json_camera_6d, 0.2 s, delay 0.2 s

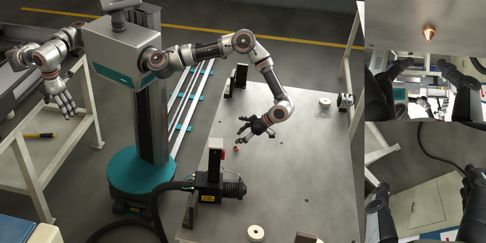R -500 -58 1540, 0 77 63, 81 37 -45, 126, tips 0 -75 145, 23 74 147, 0 74 147, -23 74 147. L 257 67 1704, -66 47 59, -24 62 -75, 40, tips 0 30 145, 23 -102 129, 0 -28 146, -23 -102 129. Base. Camera 1210, 0 -77 -63
{"right": {"position": [-0.500, -0.058, 1.540], "rotation": [0.584, -0.515, 0.627, 0.811, 0.368, -0.454], "gripper": 0.126, "thumb": [0.000, -0.075, 0.145], "index": [0.023, 0.074, 0.147], "middle": [0.000, 0.074, 0.147], "ring": [-0.023, 0.074, 0.147]}, "left": {"position": [0.257, 0.067, 1.704], "rotation": [0.713, 0.635, 0.298, -0.235, 0.617, -0.751], "gripper": 0.040, "thumb": [0.000, 0.030, 0.145], "index": [0.023, -0.102, 0.129], "middle": [0.000, -0.028, 0.146], "ring": [-0.023, -0.102, 0.129]}, "base": [0.000, 0.000, 0.000]}

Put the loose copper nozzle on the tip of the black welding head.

{"right": {"position": [-0.500, -0.058, 1.541], "rotation": [0.585, -0.515, 0.627, 0.811, 0.368, -0.454], "gripper": 0.126, "thumb": [0.000, -0.075, 0.145], "index": [0.023, 0.074, 0.147], "middle": [0.000, 0.074, 0.147], "ring": [-0.023, 0.074, 0.147]}, "left": {"position": [0.254, 0.084, 1.715], "rotation": [0.713, 0.635, 0.298, -0.235, 0.616, -0.752], "gripper": 0.041, "thumb": [0.000, 0.030, 0.145], "index": [0.023, -0.102, 0.130], "middle": [0.000, -0.028, 0.146], "ring": [-0.023, -0.102, 0.130]}, "base": [0.000, 0.000, 0.000]}
